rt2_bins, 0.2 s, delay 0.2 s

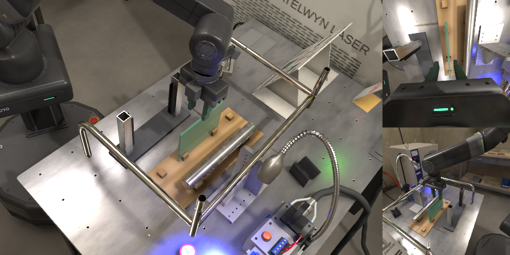R 486 395 167, 0 -1 -100, 92 39 0, 36. Camera 991 89 888, -51 30 -80, 40 91 8

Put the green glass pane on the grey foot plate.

0 128 128 128 128 127 128 172
